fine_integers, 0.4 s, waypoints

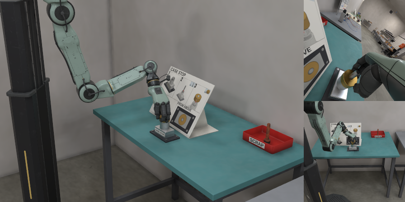R 535 89 106, 0 -1 -100, 47 -88 1, 22, tips 3 39 145, 31 85 150, 8 75 147, -13 50 70. Base. Camera 747 -1776 907, -13 93 -35, 99 14 -1
53481,8866,10648,30342,7583,-80,2150,339,3939,14466,3062,8538,15023,759,7459,14749,-1332,5022,7040,0,0,0

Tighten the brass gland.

54391,9849,10908,30402,7807,9,7216,2221,929,14852,3080,9974,15001,788,9879,14956,-1333,4848,7946,19,0,15
